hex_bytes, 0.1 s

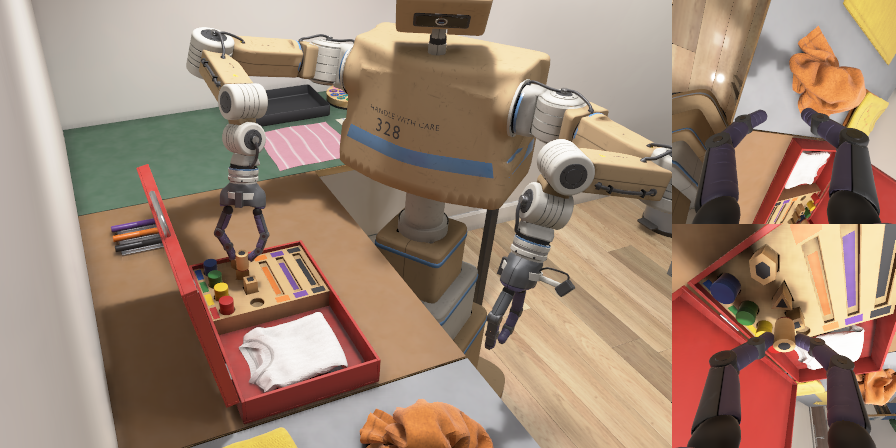R -183 783 1075, -4 93 -36, 100 0 -9, 21, tips 0 -19 146, 0 19 147. L 282 759 808, -27 90 -35, -57 -44 -70, 40, tips 0 28 146, 0 -28 147. Base. Camera 905, 1 55 83, 100 -1 0

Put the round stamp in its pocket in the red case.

7618708567F78027D3F1D800800800800800800800800800800800800AF4800800800800800800800800800
